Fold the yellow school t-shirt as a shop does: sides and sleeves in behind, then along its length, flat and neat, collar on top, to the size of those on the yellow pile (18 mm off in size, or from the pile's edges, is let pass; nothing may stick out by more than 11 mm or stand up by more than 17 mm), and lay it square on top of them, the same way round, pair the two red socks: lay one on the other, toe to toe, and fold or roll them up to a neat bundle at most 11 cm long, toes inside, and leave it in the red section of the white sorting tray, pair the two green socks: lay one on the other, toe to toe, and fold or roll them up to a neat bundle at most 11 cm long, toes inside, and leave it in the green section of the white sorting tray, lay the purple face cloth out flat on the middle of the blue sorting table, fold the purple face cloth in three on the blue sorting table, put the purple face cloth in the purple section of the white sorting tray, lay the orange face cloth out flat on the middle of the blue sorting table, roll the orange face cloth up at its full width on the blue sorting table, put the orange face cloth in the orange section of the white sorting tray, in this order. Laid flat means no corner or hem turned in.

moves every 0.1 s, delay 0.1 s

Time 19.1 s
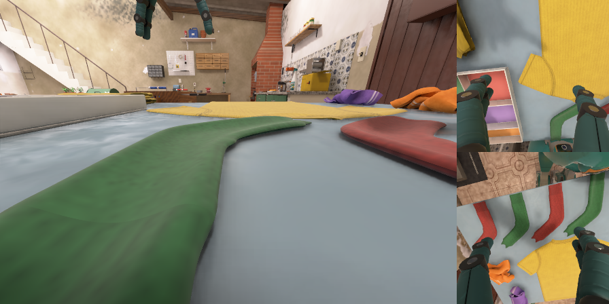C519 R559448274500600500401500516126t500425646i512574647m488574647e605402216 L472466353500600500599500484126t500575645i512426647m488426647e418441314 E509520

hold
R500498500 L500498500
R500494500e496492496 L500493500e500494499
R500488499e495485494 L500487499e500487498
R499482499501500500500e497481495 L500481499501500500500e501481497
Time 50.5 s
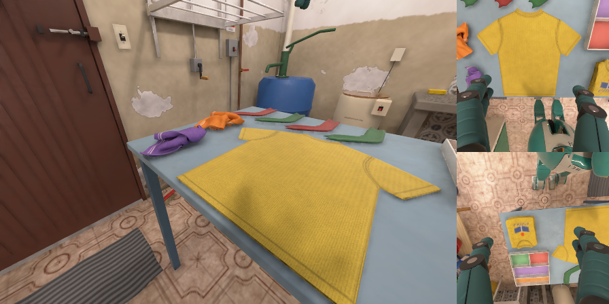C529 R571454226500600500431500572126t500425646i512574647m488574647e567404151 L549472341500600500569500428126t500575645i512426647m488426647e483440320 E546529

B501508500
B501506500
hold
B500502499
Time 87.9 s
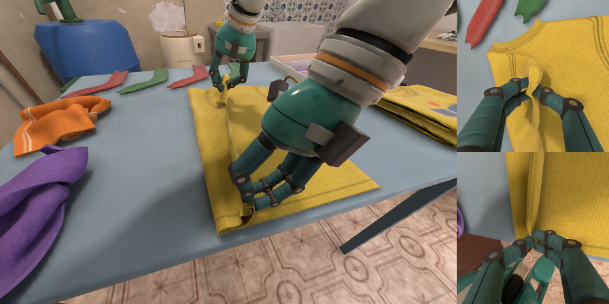C543 R507546280461592490589540524000t500495643i512507645m488507645e597469261 L497541365476593529596526495000t500507643i512493646m488493646e453469303 E514543

R495495500500500498500 L490490498498495499500
R495496499 L489491498498495500500
R495496498501500498500 L489492497498495500500
R495497498501500498500 L488492497499495500500
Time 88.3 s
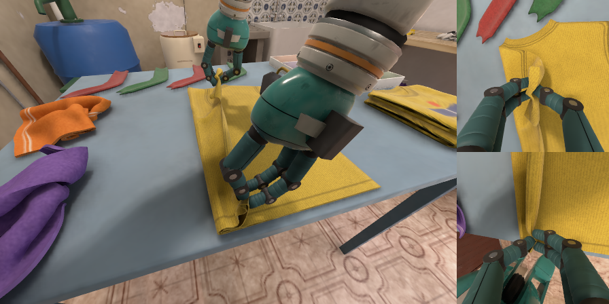C543 R505544279464593490589538524000t500495643i512507645m488507645e594468263 L492537364475594524597525501000t500507643i512493646m488493646e449467304 E514543

R494498499 L487493497499495500500
R494498499500500498500e492494505 L486494498498495499500
R494497499 L487495498498496499500
R494497498500500499500 L488495498499496500500
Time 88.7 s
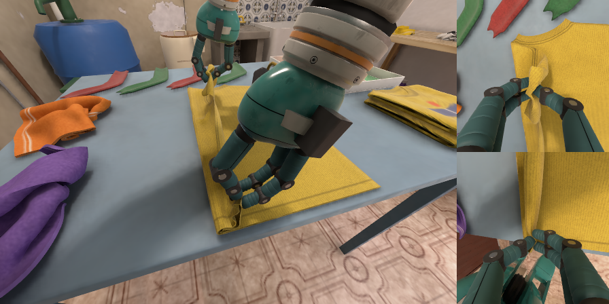C543 R503543279466594491590535524000t500495643i512507645m488507645e591466265 L486534363475594521597524507000t500507643i512493646m488493646e444465305 E514543

R494499498500500499500 L490497497499497500500
R496499498501500499500 L492498498499498500500
R497500499 L495500498499498500500
R499500499500500499500 L497500499
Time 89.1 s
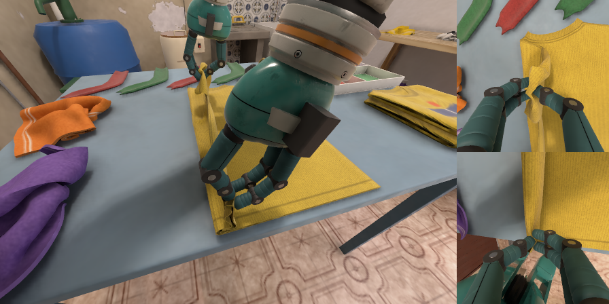C543 R501543278467594492591534524000t500495643i512507645m488507645e589465266 L483534361474595518596525511000t500507643i512493646m488493646e441464305 E514543

hold
R500500500
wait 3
R501501500500500501500 L502502500500501500500
L504504501501502500500
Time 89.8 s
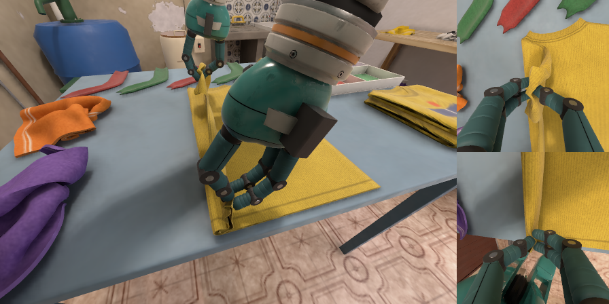C543 R501543278468594491591533524000t500495643i512507645m488507645e589465266 L483534361474595518596525511000t500507643i512493646m488493646e441464305 E514543

R502502500500500501500 L507506501501503500500
R503503500499500502500 L509507501502504500500
R503503501499500502500 L509508501502505501500
R503503502500500502500 L509508501502505501500
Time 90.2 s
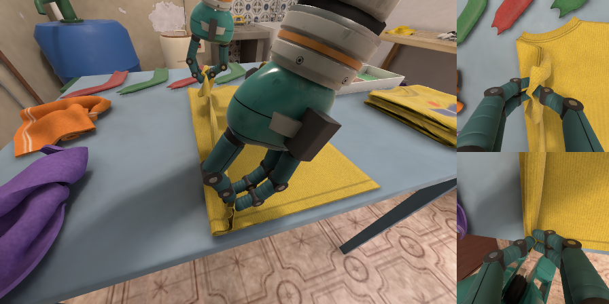C543 R502544278466593491590536524000t500495643i512507645m488507645e591467265 L486536362474594521597525507000t500507643i512493646m488493646e443466305 E514543

R503504501500500502500 L508508502502505500500
R503505501499500502500 L507509502502505500500
R503504501499500502500 L507510501502505501500
R503504501 L507510501502505501500
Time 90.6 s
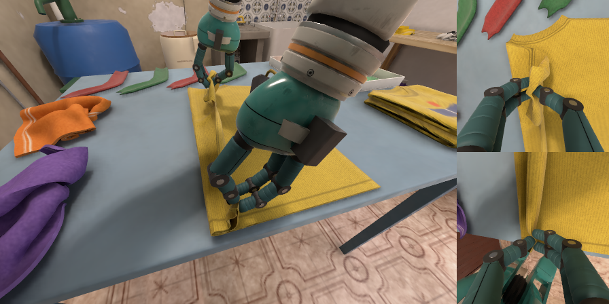C543 R503545279463592490589538524000t500495643i512507645m488507645e593469263 L489540363476593526597525500000t500507643i512493646m488493646e445468305 E514543

R503504501500500502500 L506510501501504500500
R503505501499500502500 L507510501501505500500
R503505500499500502500 L507510501502505500500
R503504500500500502500 L506509501502505500500
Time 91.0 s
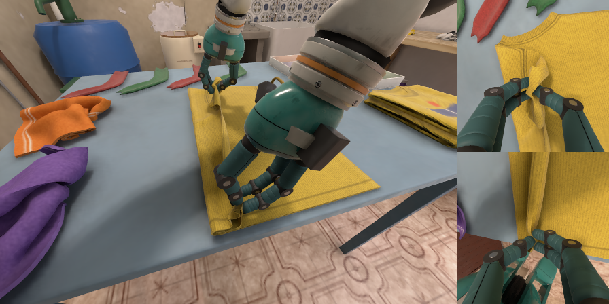C543 R504547279460591489588541524000t500495643i512507645m488507645e595471262 L492544363477593530596526493000t500507643i512493646m488493646e447470304 E514543

R503504500500500502500 L504509500501504501500
R502504500 L503509500501504501500
R501504501500500501500 L502507501501503500500
L501505501501502500500
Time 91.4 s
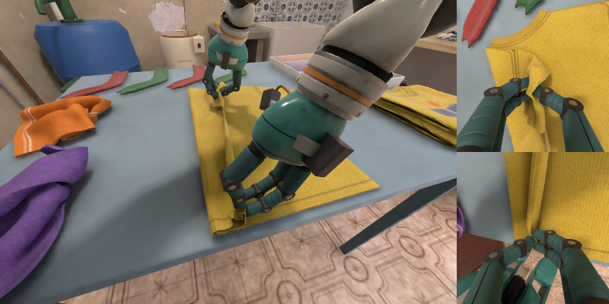C543 R505549279458590489587543523000t500495643i512507645m488507645e596472261 L494548363478592533595527488000t500507643i512493646m488493646e448472304 E514543

R500501501
L500501500
hold
hold
R500499500 L498497500500499500500
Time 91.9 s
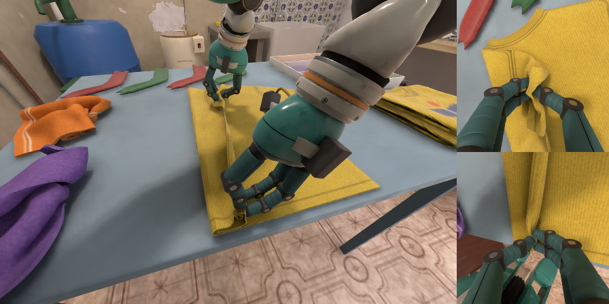C543 R505549279458590489587543524000t500495643i512507645m488507645e596473261 L494549364478592534595527487000t500507643i512493646m488493646e448472304 E514543

R499497500 L496493500499497499500
R498495499500500499500 L495488499499496499500
R497494499500500498500 L493485498499495499500
R497494499500500498500 L491483499498494499500
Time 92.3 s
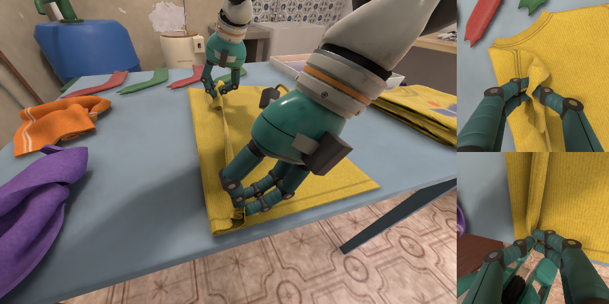C543 R504548279459591489588542523000t500495643i512507645m488507645e595471262 L492544363478592531596526492000t500507643i512493646m488493646e446469304 E514543

R497495498500499498500 L490483499498493499500
R496496497500499498500 L490484499498493498500
R495495498500500498500 L490486498498494498500
R496495498501500498500 L489488498498494499500
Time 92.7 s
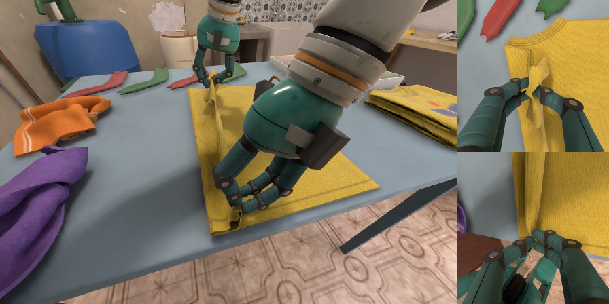C543 R503546278462592489589540524000t500495643i512507645m488507645e593469263 L488538362477594526597523501000t500507643i512493646m488493646e442466305 E514543

R496495499501500498500 L488489499498494499500
R496496499 L487489498498494499500
R496496499500500498500 L487489497499494499500
R496496498500500498500 L486490497499494499500
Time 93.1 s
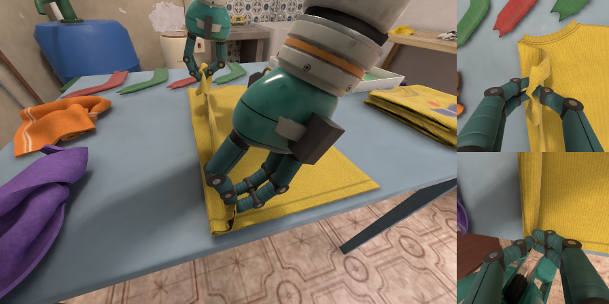C543 R501544278465593490590537524000t500495643i512507645m488507645e591467265 L482533361476595522597522509000t500507643i512493646m488493646e437463305 E514543

R496496499501500498500 L486490497498494499500
R497496499 L485491498498494499500
R497497499500500498500 L485492497499495499500
R496497499500500498500 L483494496499495499500
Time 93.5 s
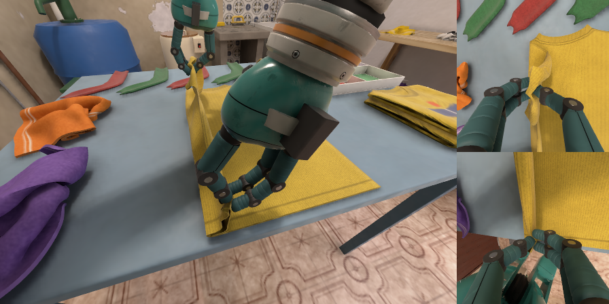C543 R500542277467594490591534525000t500495643i512507645m488507645e589466266 L476529360476595518596521517000t500507643i512493646m488493646e431460305 E514543

R496497500501500498500 L483494495498494499500
R496498500 L485495496498494499500
R497499499500500499500 L487495497499496499500
R498499499500500499500 L489497498499497499500
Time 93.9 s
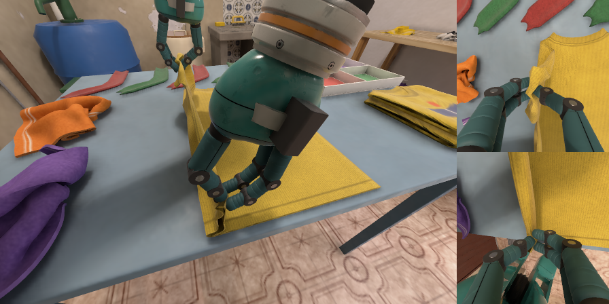C543 R498541277469595491591532525000t500495643i512507645m488507645e586464267 L469527358477596515595520524000t500507643i512493646m488493646e425459304 E514543

R498499499 L492498499499498499500
L495500500
L498500500500499500500
L500500500
